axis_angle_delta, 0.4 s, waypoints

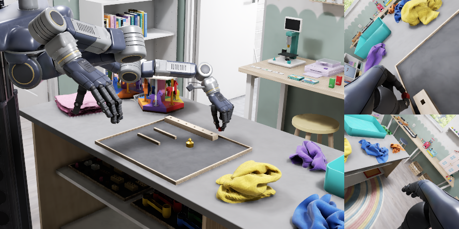R 298 -470 386, 1 0 -100, 94 -34 1, 96, tips 15 -12 123, 21 106 124, 4 106 125, -13 107 122, -28 104 102. L 665 278 58, 5 1 -100, -68 74 -3, 3, tips 15 -34 125, 15 -60 126, 6 -44 64, -10 -42 57, -22 -42 52. Base. Camera 502 -1612 816, -2 94 -35, 100 3 2

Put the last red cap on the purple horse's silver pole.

right position: 0.0 0.0 0.0; thumb: 0.0 0.0 0.0
left position: -0.7 0.6 6.4; rotation: -0.05 -0.16 0.99 1.0; gripper: 0.0; thumb: 0.1 -0.8 -0.2; index: 0.1 0.7 -0.3; middle: 0.0 0.0 0.0; ring: 0.0 0.0 0.0; little: 0.0 0.0 0.0
base: 0.0 0.0 0.0
